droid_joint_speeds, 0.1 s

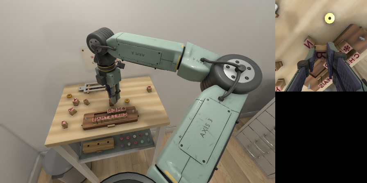R joints 59 111 -76 115 -66 93 107, 642 19 81, 0 -1 -100, -75 -67 0, 21. Torso joints 581. Base. Camera 237 -16 476, 72 -14 -68, -19 -98 0

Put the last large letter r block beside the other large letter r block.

[-0.06, -0.14, 0.11, 0.15, -0.06, 0.11, 0.86, 0.85, 0.005, 0.000, 0.000, 0.00]
